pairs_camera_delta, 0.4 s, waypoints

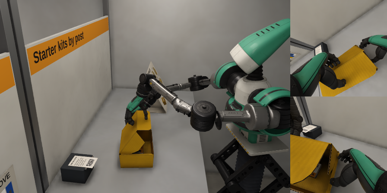R -50 172 1475, 0 99 -13, -100 1 7, 70, tips 16 4 124, 21 89 126, 4 89 126, -12 90 122, -28 92 108. L -30 114 1311, 29 88 36, 96 -28 -9, 54, tips 15 -12 125, 21 -81 125, 4 -82 125, -13 -82 121, -28 -84 110. Base. Camera 809, 0 -92 -38

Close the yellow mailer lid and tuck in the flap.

R: position x=+0 y=+3 z=+0 rotation rx=+0.0 ry=+0.0 rz=+0.1 grip=-1 thumb thumb_x=-2 thumb_y=+1 thumb_z=+0 index index_x=+1 index_y=+1 index_z=-1 middle middle_x=+0 middle_y=+0 middle_z=+0 ring ring_x=+0 ring_y=+0 ring_z=+0 little little_x=+0 little_y=+0 little_z=+0 | L: position x=+9 y=+18 z=+6 rotation rx=-0.4 ry=-5.7 rz=+14.0 grip=-1 thumb thumb_x=+0 thumb_y=-1 thumb_z=-1 index index_x=+0 index_y=+0 index_z=+0 middle middle_x=+0 middle_y=+1 middle_z=+0 ring ring_x=+0 ring_y=+0 ring_z=+0 little little_x=+0 little_y=+0 little_z=+0 | base forward=+0 left=+0 turn_left=+0.0
